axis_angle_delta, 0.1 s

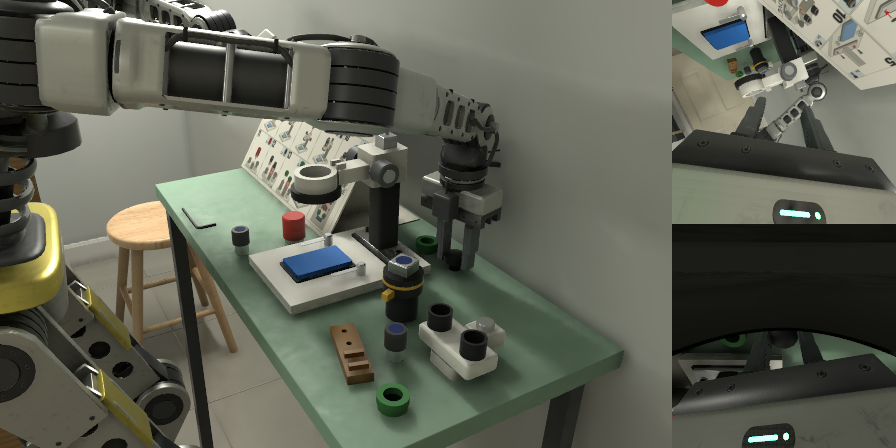R 570 -169 22, 1 0 -100, 31 -95 0, 35. L 394 48 231, 35 -84 -41, 82 7 57, 50. Base. Camera 78 -847 484, 36 82 -44, 92 -40 -1

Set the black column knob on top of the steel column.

right position: 0.0 -0.1 0.7; rotation: 0.00 0.00 1.00 0.7; gripper: 2.5
base: 0.0 0.0 0.0
